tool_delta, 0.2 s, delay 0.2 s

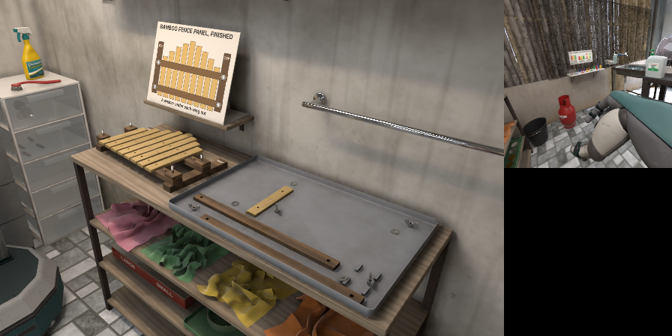R -673 529 855, 75 66 -5, 0 -7 -100, 27, tips 15 18 125, 15 75 126, 6 44 74. Base. Camera 650, 0 46 89, 100 0 0

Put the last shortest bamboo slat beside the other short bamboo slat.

R501499501500500500501t500500500i500500500m500500499 B530500500
